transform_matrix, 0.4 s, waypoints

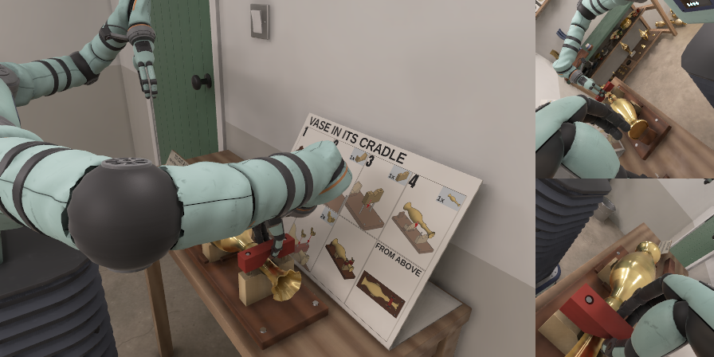R 434 -351 118, -3 1 -100, -1 100 1, 20, tips 12 23 104, 17 54 105, 3 55 104. L 399 127 302, 0 0 -100, 13 99 0, 55, tips 13 -5 105, 18 -72 105, 3 -73 105. Base. Camera 124 -822 522, 49 75 -44, 84 -55 0
right matrix: -0.999 -0.011 -0.031 0.434 -0.011 1.000 0.006 -0.351 0.031 0.007 -1.000 0.118; gripper: 0.020; thumb: 0.012 0.023 0.104; index: 0.017 0.054 0.105; middle: 0.003 0.055 0.104
left matrix: -0.992 0.126 0.000 0.399 0.126 0.992 0.001 0.127 0.000 0.001 -1.000 0.302; gripper: 0.055; thumb: 0.013 -0.005 0.105; index: 0.018 -0.072 0.105; middle: 0.003 -0.073 0.105
base: 0.000 0.000 0.000

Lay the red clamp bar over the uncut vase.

right matrix: -0.999 -0.002 -0.047 0.434 -0.002 1.000 0.002 -0.352 0.047 0.002 -0.999 0.105; gripper: 0.004; thumb: 0.014 0.037 0.100; index: 0.017 0.045 0.102; middle: 0.004 0.052 0.104
left matrix: -0.992 0.125 0.004 0.399 0.125 0.992 0.002 0.128 -0.003 0.003 -1.000 0.302; thumb: 0.013 -0.005 0.104; middle: 0.003 -0.072 0.105
base: 0.000 -0.001 0.000
